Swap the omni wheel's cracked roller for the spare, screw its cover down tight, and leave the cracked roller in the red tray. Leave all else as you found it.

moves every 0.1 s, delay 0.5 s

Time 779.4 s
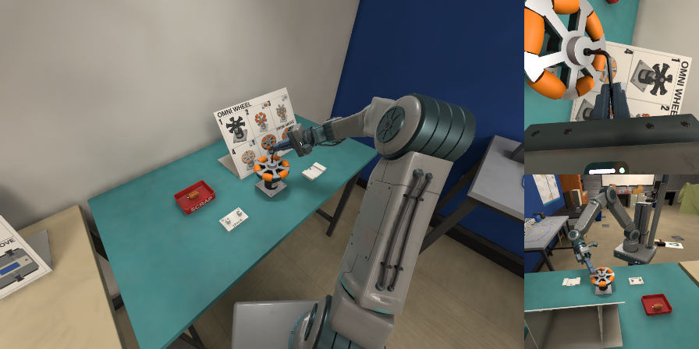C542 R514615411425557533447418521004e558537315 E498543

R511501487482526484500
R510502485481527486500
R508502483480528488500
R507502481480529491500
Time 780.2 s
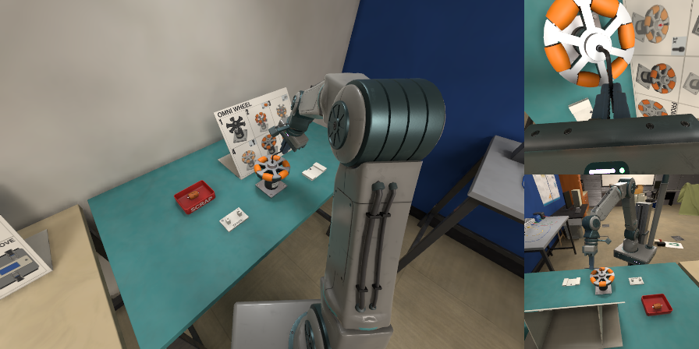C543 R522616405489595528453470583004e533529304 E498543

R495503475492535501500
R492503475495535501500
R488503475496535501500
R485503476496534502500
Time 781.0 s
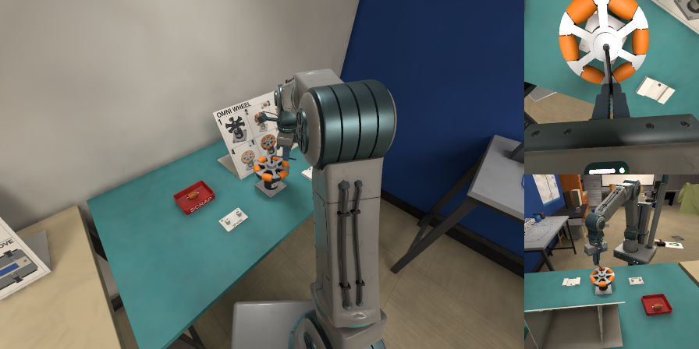C543 R522615392506600505539493592004e524531305 E498543

R475503487497525503500
R475503490498523503500
R474503492498520504500
R474503493498518504500
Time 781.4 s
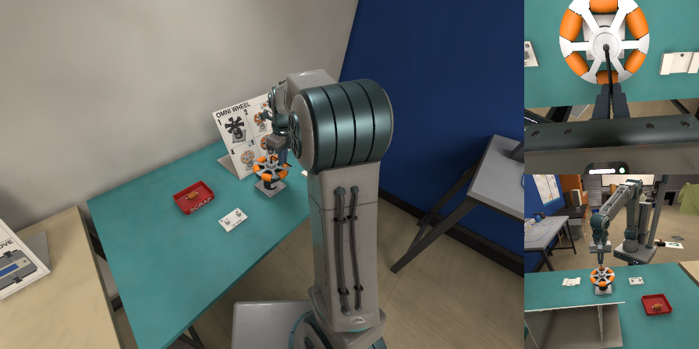C543 R518615388507600502576494564004e521530302 E498543

R475503495498516504500e486504501
R475504496498515504500e474506499
R475504497499513504500e466509498
R475504498499511503500e467510498
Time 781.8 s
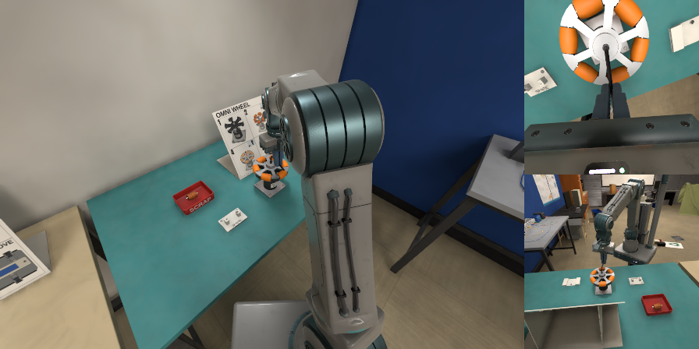C543 R514615386507600499593493537004e518530302 E498543

Re478507499
R479503499499502504500
hold
hold
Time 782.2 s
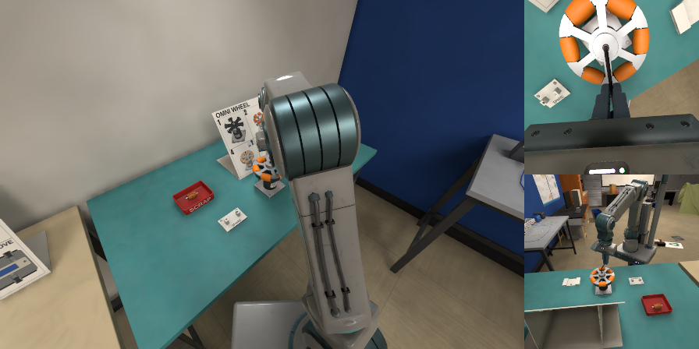C542 R511615385507600497598494517004e510532302 E498543

R491502500500495504500
R500501500500490504500
R503500500500489503500
R504500501500491502500
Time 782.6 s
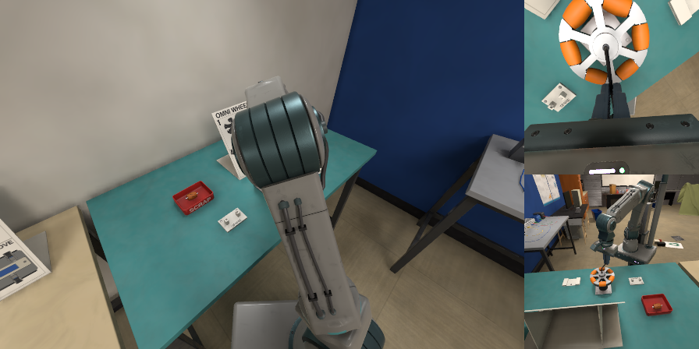C542 R510615385507600496599494511004e504534302 E498543

R503499501500494501500
R502498500
R502495500
R502493500500501500500
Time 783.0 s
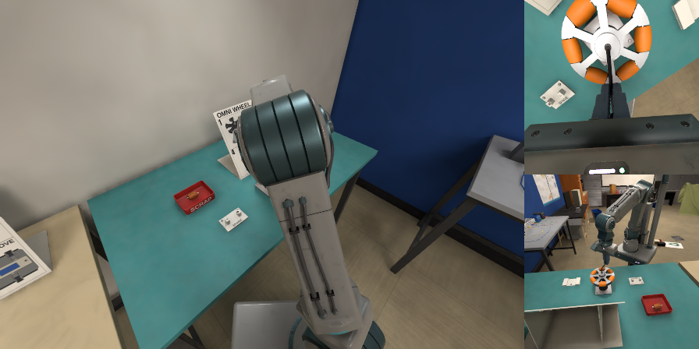C542 R513615385505600497598496520004e508533302 E498543

hold
hold
hold
hold
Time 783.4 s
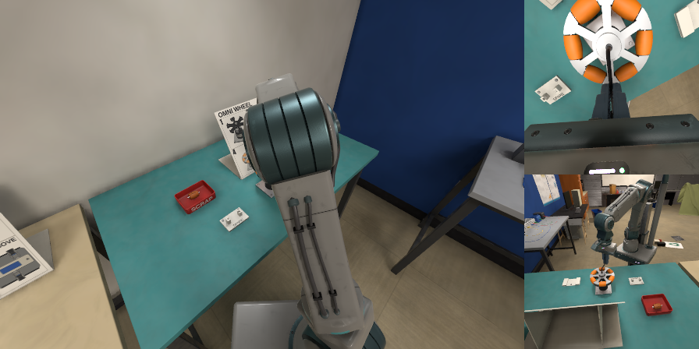C543 R514614385504600497597497525004e509533302 E498543

R499496500
R500492501500496500500
R505493507501479502500
R513497513502461504500
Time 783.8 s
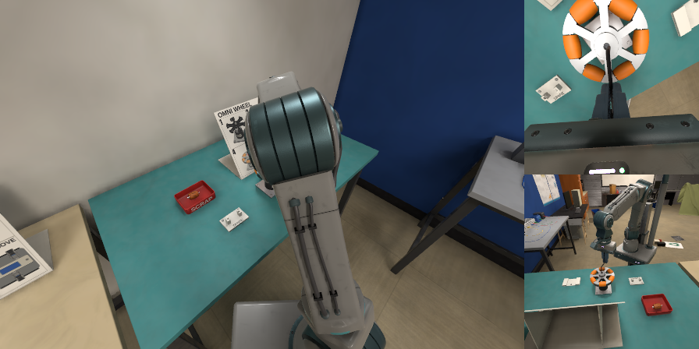C542 R514613385504600497597497524004e510532301 E498543

R518500517502451504500
R518500517503449503500
R516500517505449503500
R517499518506448502500
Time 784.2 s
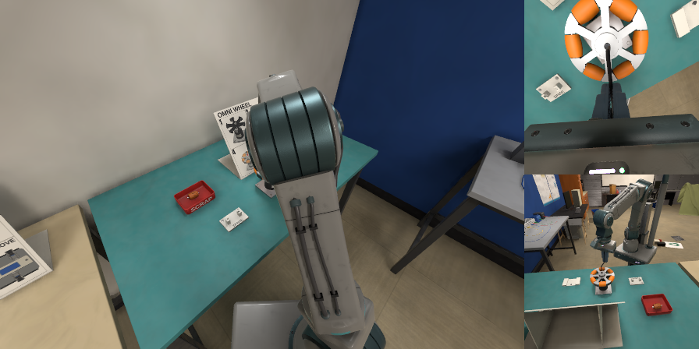C542 R515611386504600498594497534004e511532302 E498543

R517499518506448502500
R517499518506448501500
R517500517507449500500
R517500517508449499500
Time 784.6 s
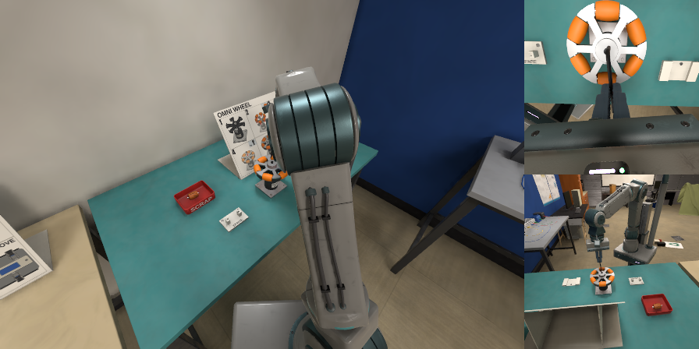C543 R522611393498600502551499586004e518532306 E498543

R517500517509449499500
R517500517509449498500
R517499517510449497500
R517499517511449497500
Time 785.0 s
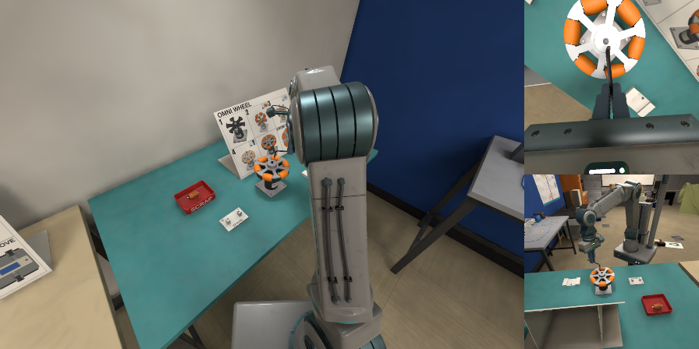C543 R528611400492599507481491598004e525533310 E498543

R517499518511449496500
R517501517512450495500
R516503516513450495500
R516505515513450494500
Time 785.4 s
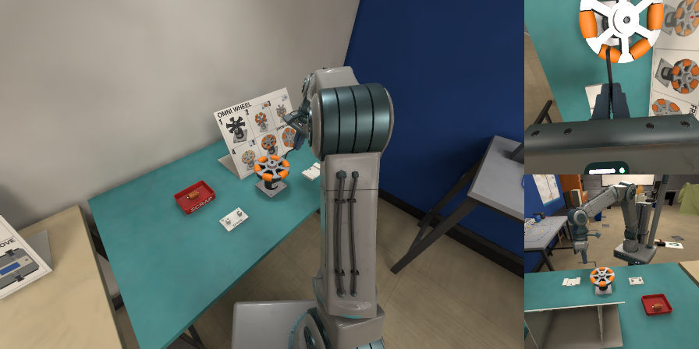C542 R535611407487598512422482560004e532534314 E498543

R515512513514450494500
R513519511515451493500
R512526508516451492500
R511529507516451491500
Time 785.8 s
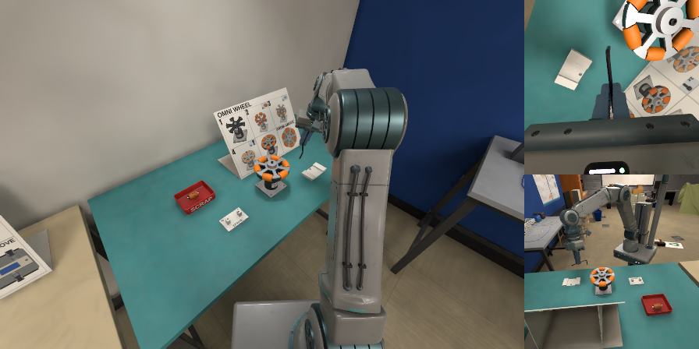C542 R542611414481597518402482493004e539537318 E498543

R511532507516451491500
R511532507517452491500
R511532507518452490500e524512507
R510532506519453490500e525514507
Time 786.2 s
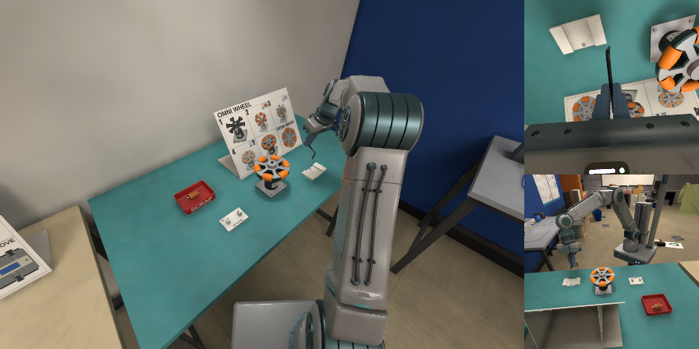C542 R547618419476595522429499430004e548540321 E498543

R509533506520453489500
R509534505519455489500
R506531503517463490500
R502527501513472493500
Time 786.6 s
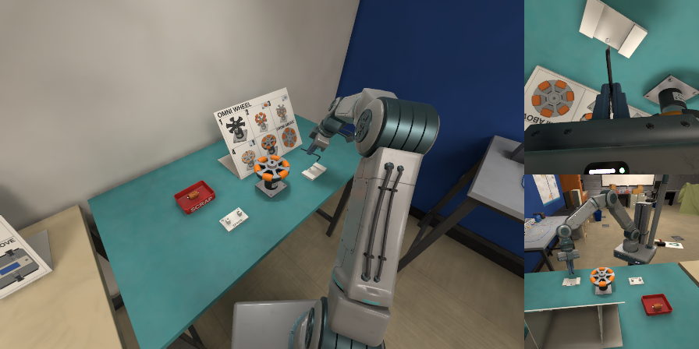C543 R551631421471592527489524404004e557544324 E498543

R502517498507485496500
R504510495502494497500
R505507493494499494500
R507508491488501489500
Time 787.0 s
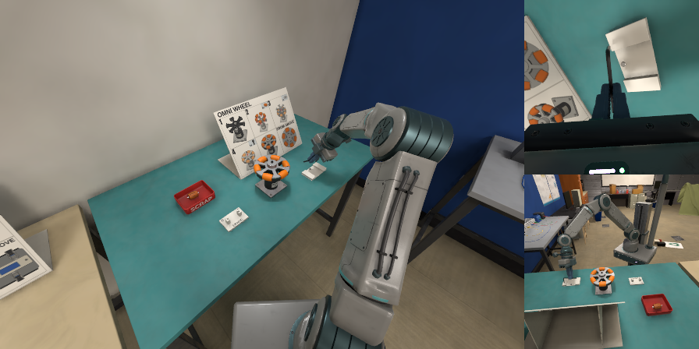C543 R555644423466589531548544424004e569551327 E498543

R509509489489502491500
R511507485494503495500
R513506483
R512504484499502500500
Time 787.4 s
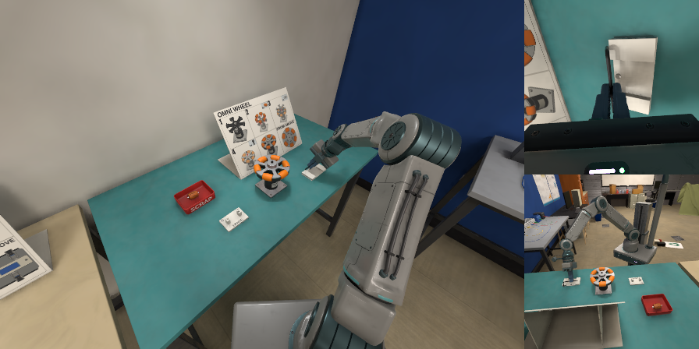C542 R556649422467589530561545435005e571553328 E498543

R507504490
R504502495
hold
hold
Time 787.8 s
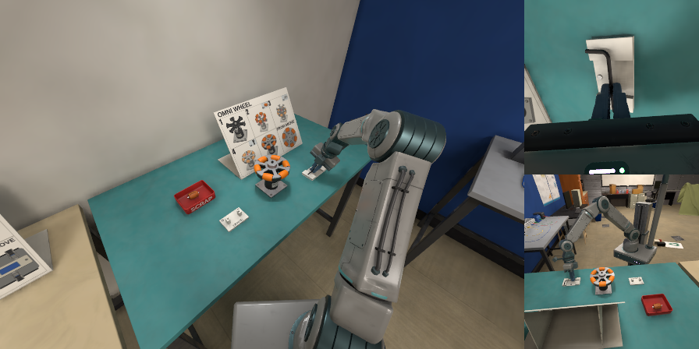C542 R560652417476594522563533429004e567551328 E498543

R500500500500500500500
hold
hold
hold
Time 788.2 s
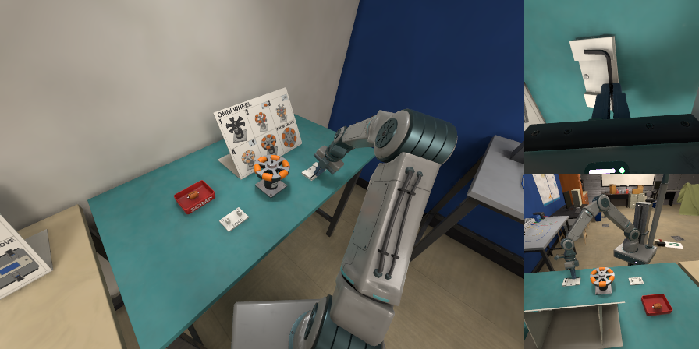C542 R562653414475594522562533429004e569550327 E498543

R500500501500500500515
R500500501500500500507
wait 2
R501496499
R503487497
R504474495501500501521
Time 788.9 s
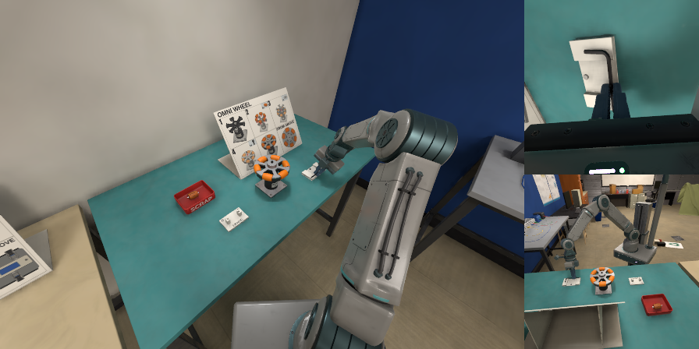C542 R562653414475594522562533429011e569550327 E498543

R504462495502500502500
R504454496504500504539
R503451497504500505500
R502453498504500505515
R500459499504499505500
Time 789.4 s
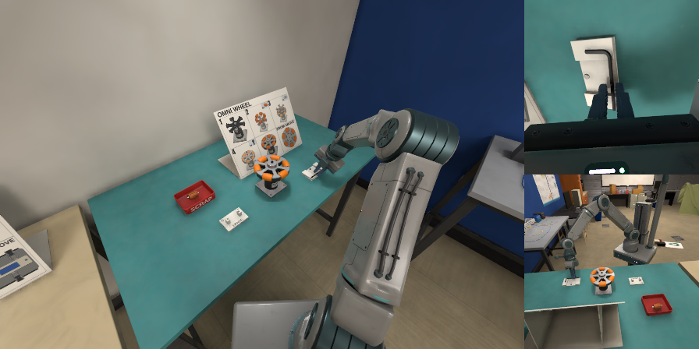C543 R563650413475594522562533429011e569548324 E498543

R501469499503499504500
R501483500
hold
hold
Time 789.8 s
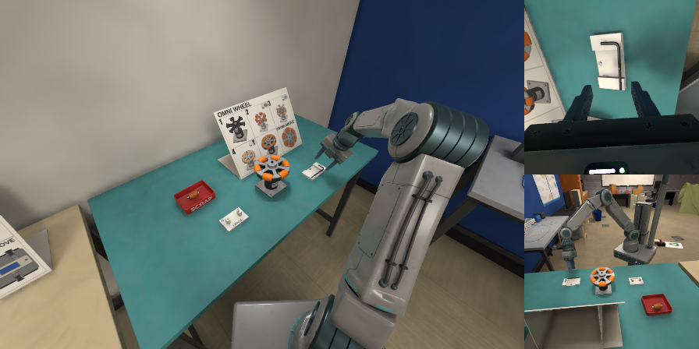C542 R564632412470592527560540430068e569541315 E498543

hold
hold
hold
hold
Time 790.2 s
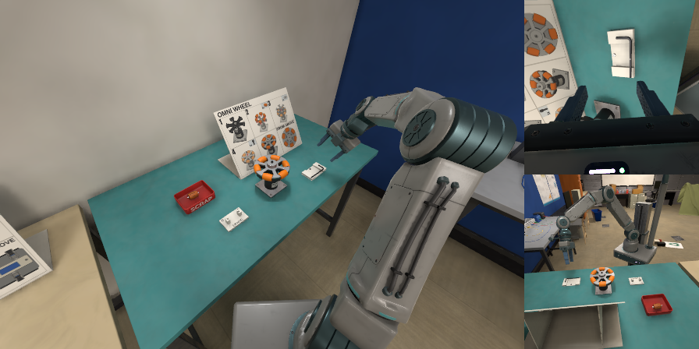C542 R564621412467589530559545432070e569540312 E498543

hold
hold
hold
hold
